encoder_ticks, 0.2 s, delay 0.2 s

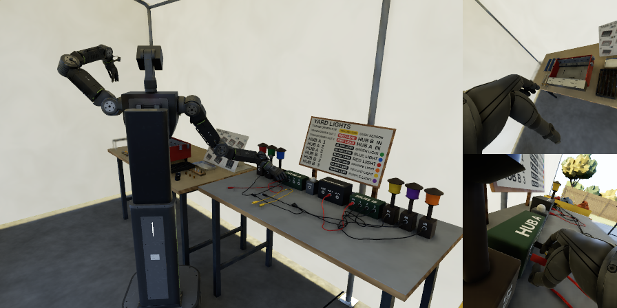R joints 17 23 73 48 -64 -49 111, 198 -757 859, 11 -46 -88, -83 -53 18, 13, tips 14 22 90, 14 57 92, 5 36 62, -8 34 55, -18 33 48. L joints -8 131 35 97 117 -70 29, 480 304 1465, 0 0 -100, -100 0 0, 81, tips 13 10 103, 18 -89 104, 3 -90 105, -11 -90 102, -24 -88 86. Torso joints 890. Base. Camera -1617 -315 1570, 96 -6 -28, -6 -100 0
2244,2311,2875,2596,1317,1488,3306,13,14,22,90,14,57,92,5,36,62,-8,34,55,-18,33,48,1954,3536,2441,3154,3374,1249,2383,81,13,10,103,18,-89,104,3,-90,105,-11,-90,102,-24,-88,86,890,0,0,2048

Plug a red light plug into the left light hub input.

2220,2259,2892,2680,1342,1484,3267,13,14,22,90,14,57,92,5,37,62,-8,34,55,-17,32,51,1953,3536,2441,3154,3374,1250,2383,81,13,10,103,18,-89,104,3,-90,105,-11,-90,102,-24,-88,86,890,0,0,2048
